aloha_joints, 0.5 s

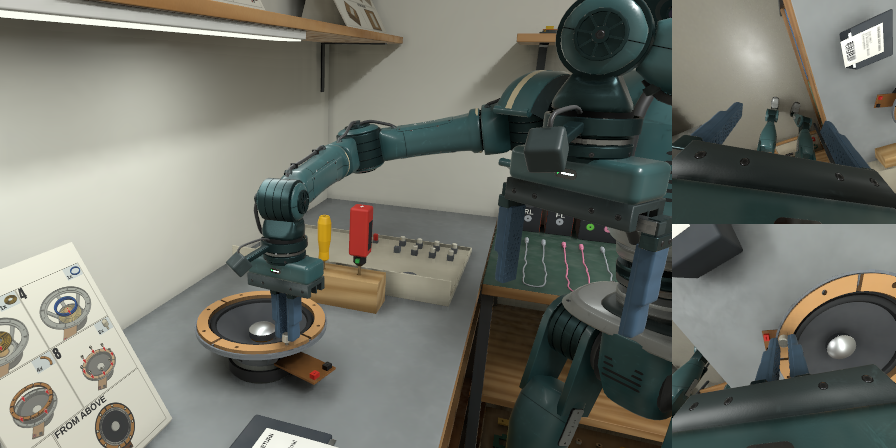R joints 73 50 -82 86 82 -83 9, 509 -287 119, 0 4 -100, 44 -90 -4, 13. L joints 102 32 -83 96 -79 102 -115, 457 120 336, 0 0 -100, 0 -100 0, 110. Torso joints 467. Base. Camera 852 353 524, -53 -79 -30, -83 55 2
[1.774, 0.565, -1.455, 1.675, -1.374, 1.773, -2.002, 1.00, 1.270, 0.871, -1.426, 1.495, 1.423, -1.449, 0.159, 0.12, 0.467, 0.000, 0.000, 0.000]

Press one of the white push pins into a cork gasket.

[1.774, 0.562, -1.456, 1.670, -1.374, 1.774, -2.004, 1.00, 1.259, 0.864, -1.428, 1.475, 1.426, -1.439, 0.146, 0.00, 0.467, 0.000, 0.000, 0.000]
